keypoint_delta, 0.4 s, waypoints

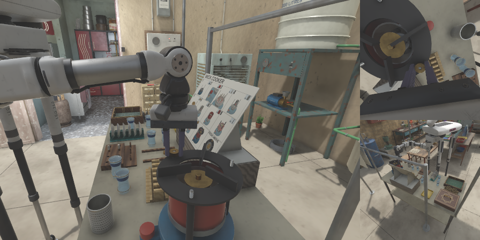R -12 243 418, 0 100 0, -100 0 1, 24. Base. Camera 471, 1 35 94, 100 -2 0

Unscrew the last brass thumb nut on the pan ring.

R499501500466499518531499484 B500500500
